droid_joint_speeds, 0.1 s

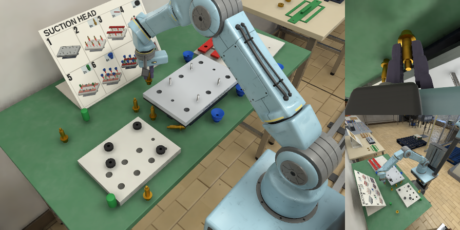R joints 5 48 2 79 -18 62 11, 668 -42 77, 0 1 -100, -50 -86 0, 12. Torso joints 530. Base. Camera 23 507 769, 47 -50 -73, -73 -68 0

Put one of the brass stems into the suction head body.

[0.09, -0.30, -0.02, -0.07, -0.12, 0.45, -0.26, 1.00, 0.000, 0.000, 0.000, 0.00]
